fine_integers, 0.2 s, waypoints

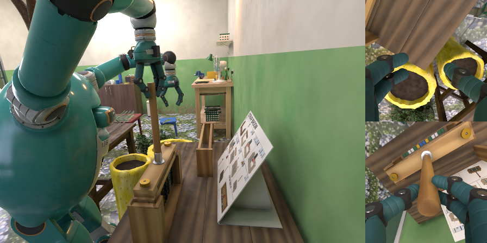R 329 -162 415, 1 0 -100, 75 66 0, 13, tips 0 -15 144, 12 15 146, -12 15 146. L 465 304 283, 0 -1 -100, -99 -16 0, 45, tips 0 32 145, 12 -30 147, -12 -31 147. Base. Camera 290 -819 504, 19 94 -28, 98 -21 -6
32918,-16157,41466,12998,28526,1,1319,0,-1507,14444,1152,1502,14569,-1151,1541,14608,46459,30395,28297,23937,-20281,72,4531,0,3169,14541,1151,-3047,14675,-1151,-3096,14673,0,0,0

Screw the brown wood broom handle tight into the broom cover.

32872,-16070,41566,16495,26658,-12,0,0,769,13264,1152,-285,13788,-1151,-343,13819,46429,30414,28337,23941,-20281,84,4546,0,3209,14535,1152,-3117,14668,-1152,-3102,14670,3,7,2
